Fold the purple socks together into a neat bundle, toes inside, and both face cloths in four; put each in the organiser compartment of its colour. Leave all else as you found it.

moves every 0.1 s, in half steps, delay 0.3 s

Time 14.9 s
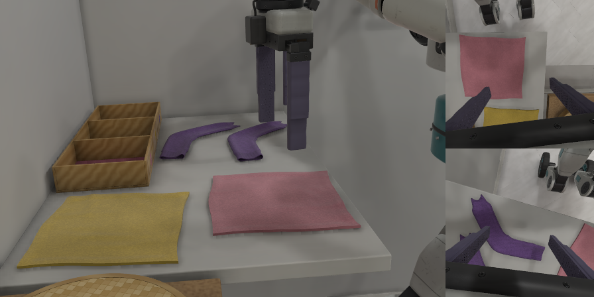C520 R530566519500600500521500402128e583494571 L519554414499600501522501402128e564513361

hold
B500500504
B500500515
B500500529
R500500497 L500500497 B500500543
B499500555
L501500498 B499500563
B500500568
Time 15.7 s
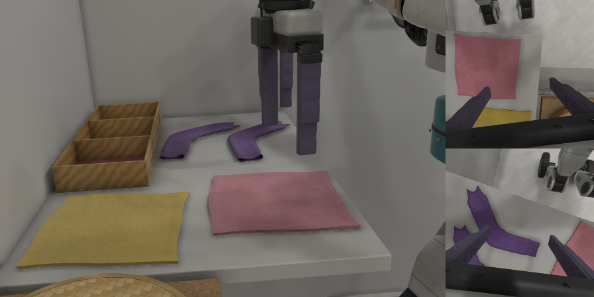C520 R527566514500600500526500403128e578494569 L521554409499600501526501404128e568513358

R498500499 L501500498 B500500571
B499500570
B499500566
B500500559
B500500549
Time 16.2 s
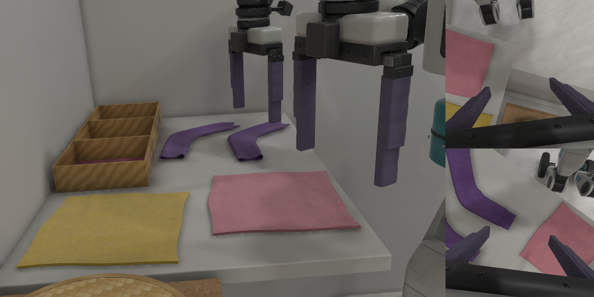C520 R514566485500600500548500413128e550493550 L535554382499600501549501413128e593514344

B500500537
L499500502 B500500523
R500500503
L498500503 B508500496
R500500503 B523500486
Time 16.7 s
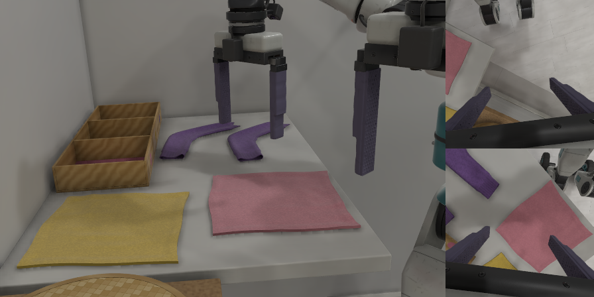C520 R510565458500600500566500425128e531493530 L552554361499600501567501426128e616514337

B538499478
L495504496 B549499472
B554498468
R499500502 B554498467
B550499470
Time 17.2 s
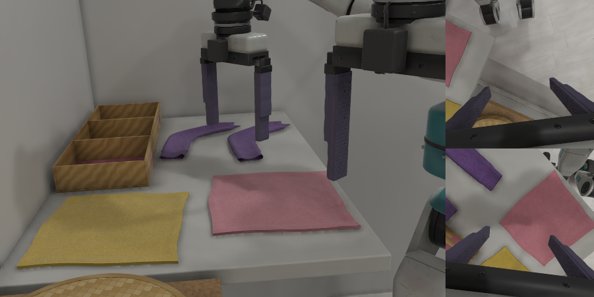C520 R501565456500600500563500422128e526494527 L539554357499600500564501423128e606514332

B540499476
B526499484
R503498500 B511500493
B501500495
B497500490
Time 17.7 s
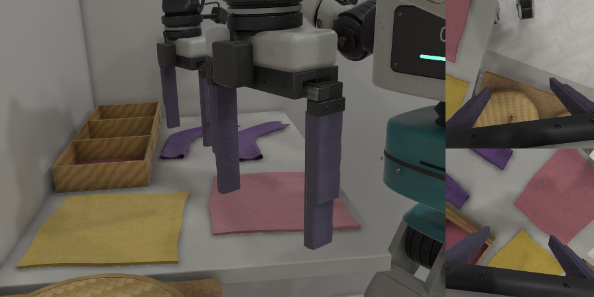C520 R483566454500600500555500416128e514494522 L510555352500600501555501417128e571513319

B498500480
R499502502 B499500471
B499500462
R502500501 B498500454
L500500503 B498500447
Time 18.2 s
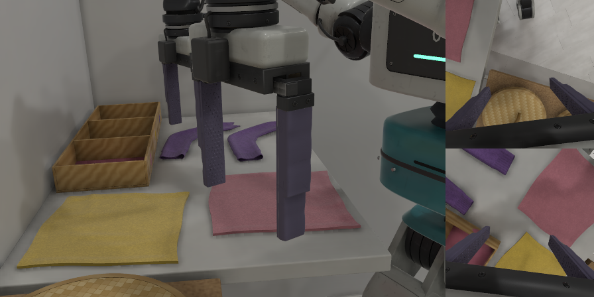C520 R483565460500600500550500413128e517493525 L504554357499600501551501414128e564513320

R500500503 B497501441
B497501436
B497500431
B497500427
L499500502 B496500424
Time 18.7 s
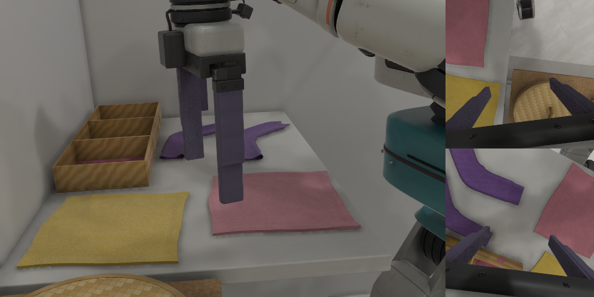C520 R493566484500600500532500405128e538494540 L494554379500600501532501405128e547513330

B496500421
B496500420
B496501421
B496501422
B496500423
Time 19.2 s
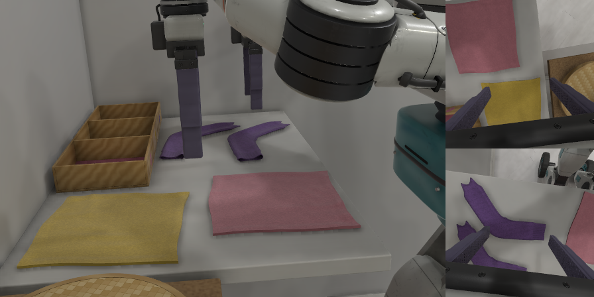C520 R517565515500600500503500400128e575494556 L487554414500600501504501400128e523513351

B496500426
B497500430
B497500435
B497500441
B497500447
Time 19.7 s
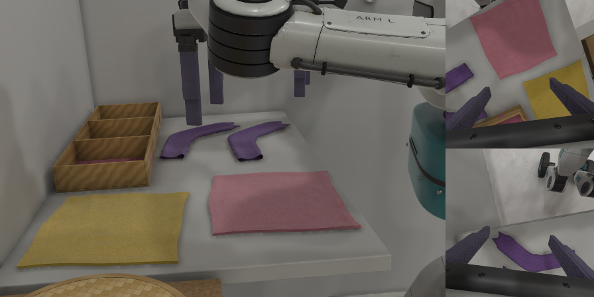C520 R546566536500600500476499403128e618494559 L490554447500600501477501403128e507513380

B498500454
L498500499 B498500461
R498500499 B499500469
B499500478
L498500499 B499500487
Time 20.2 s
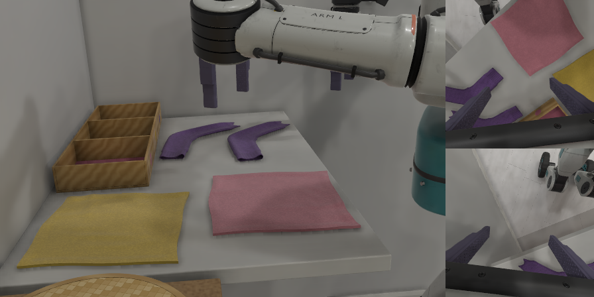C520 R575566547499600500454499411128e648494554 L500554474500600501454501411128e501513403

R498500499 L500500497
hold
hold
hold
hold
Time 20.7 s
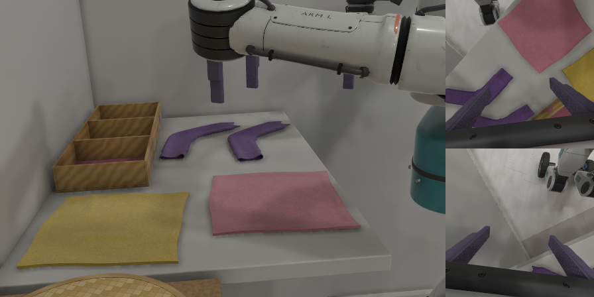C520 R583565549500600500449500414128e658494550 L503554480500600501449501414128e500513411

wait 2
R503500502499502502500
R505500504499506502500
R508500506498510503500
R510502507496512505500e520514497
R510504507494512505500e522514497
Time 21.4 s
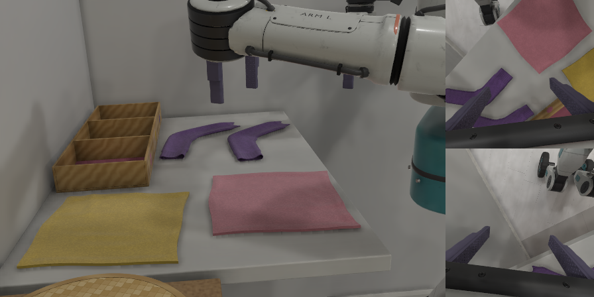C520 R583565549499600500448499414128e658494551 L503554480500600501449501414128e500514411

R511504506494514505500e524522498
R509506504494516505500e524532501
R509508502491516506500e522536501
R506510499488516506500e523544502
R502512494487516508500e518550503
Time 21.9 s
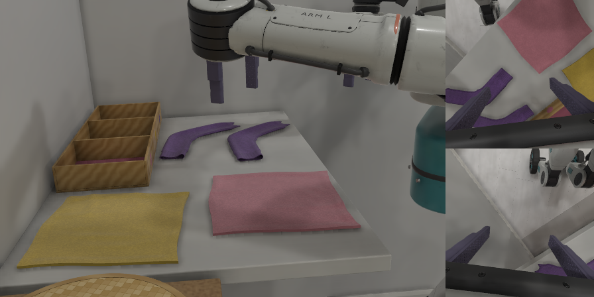C520 R585566551495600495439493421128e664499550 L503554480500600501449501414128e500514411

R496514489484516508500e515552504
R490516483484514508500e509554504
R484516478484510508500e500556507
R476514472482508507500
R469514464481506506500e480562513
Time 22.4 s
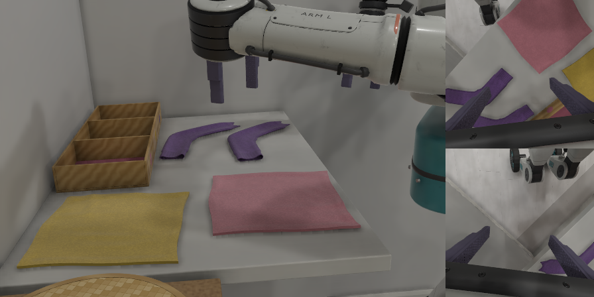C520 R586570549485597483428477435128e669513551 L503554480500600501449501414128e500514411

R464512458484502505500e469560514
R456506455486498505500e458552516
R451502448485494504500e448550516
R448498446488492503500e441542516
R449494444492490501500e435526517
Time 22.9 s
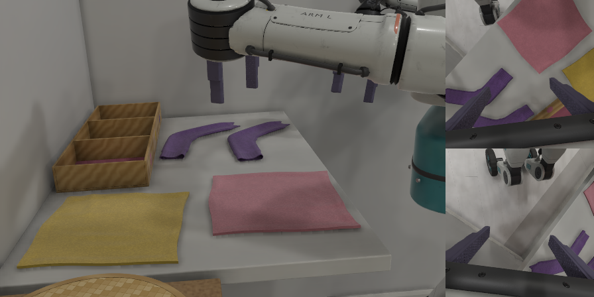C520 R578573540478592469426463443128e666529554 L503554480500600501449501414128e500514411

R452490444496486499500e428516516
R453486442498484499500e425508514
R458486443502484497500e422496511
R462484447507484498500e424488508
R466482452510486497500e426480505
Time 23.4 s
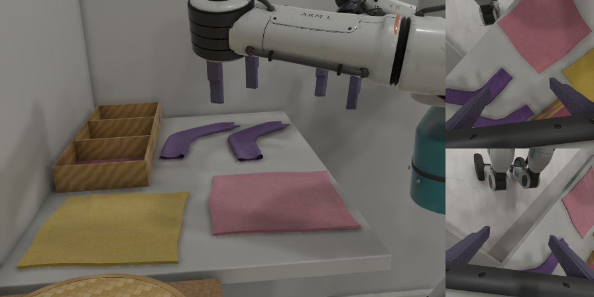C520 R564572525481589459432458439128e648539558 L503554480500600501449501414128e500514411

R472482457514486495500e430472503
R476484462516486495500e433462500
R480486467518488496500e436458495
R484486475518490496500e442458491
R487486480518492496500e452456491
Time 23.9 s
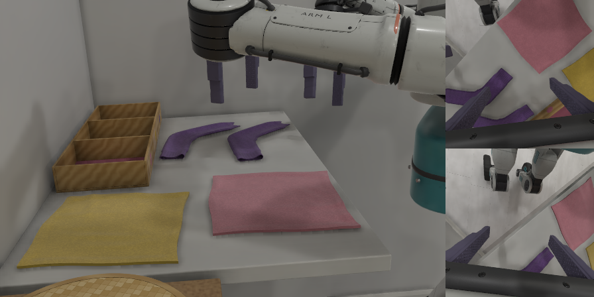C520 R554567511491594466441468426128e626534560 L503554480500600501449501414128e500513411

R491486486520492497500e457454488
R492488491520494497500e462454487
R492490494520496497500e470456487
R495490496517496498500e474466488
R497492498514498498500e480472490
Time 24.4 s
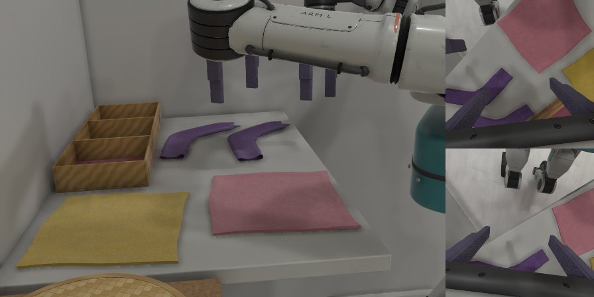C520 R550563505498599484447485417128e610522558 L503554480500600501449501414128e500513411

R496494499511498498500e486474492
R497496500507498500500
R499496502504500501500
R499498502503500500500
hold
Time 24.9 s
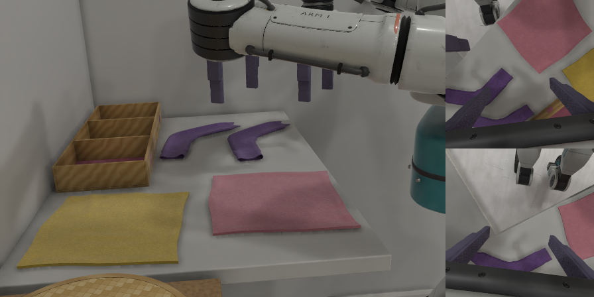C520 R549561504500600497448498414128e603512555 L503554480500600501449501414128e500513411

hold
hold
R489496512502504501495 L490508507500526503493e502480494
R475494524502506501487 L478518513501552506483e503464490
R465492534502508501500 L468522516501568508500e503468490
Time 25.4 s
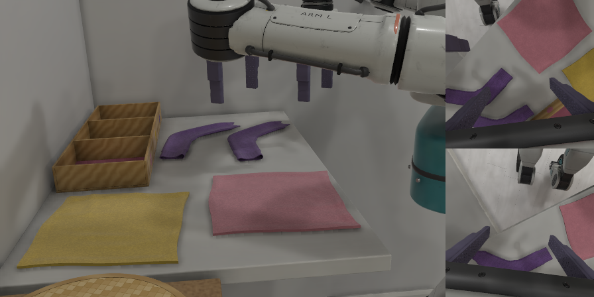C520 R549561505500600500449500414128e602511554 L503554480500600501449501414128e500513411

R456492542503510502489e495482494 L462524517501578508474e501486496
R447492550505512504500e493480492 L462526517500582510500
R444494555505514504489 L464526518499582512464
R444502558505514504500 L464526518498582513500
R444508558504514505489 L464526518495584514476
